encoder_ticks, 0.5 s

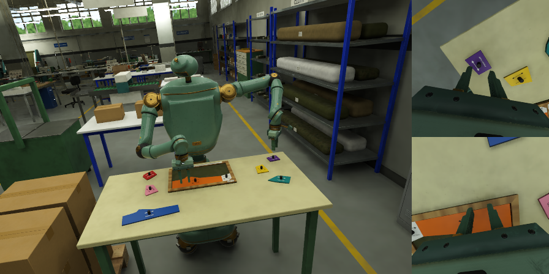R joints 42 18 -49 104 86 -137 106, 449 -101 58, 14 -1 -99, 0 -100 1, 31. L joints 33 103 -60 123 100 -67 94, 276 473 89, 0 0 -100, 76 -65 0, 37. Torso joints 369. Base. Camera 1559 -68 768, -92 9 -39, 13 99 -9
2528,2256,1488,3229,3029,485,3250,31,2427,3221,1365,3449,3191,1285,3119,37,369,0,0,2048

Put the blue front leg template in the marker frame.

2581,2312,1592,3049,2997,609,2930,31,2427,3221,1365,3449,3191,1284,3119,37,369,0,0,2048
